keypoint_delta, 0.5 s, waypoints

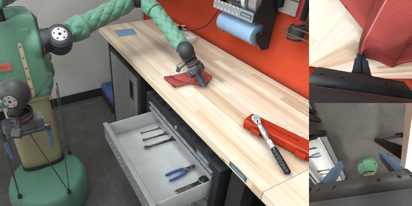R -391 635 670, 0 100 0, -89 0 -45, 110. L 269 769 1318, 50 85 -18, 37 -3 93, 2. Camera 1139, 0 56 83, 100 -1 0

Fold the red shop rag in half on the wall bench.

R500500500 L491454544513489495524484501
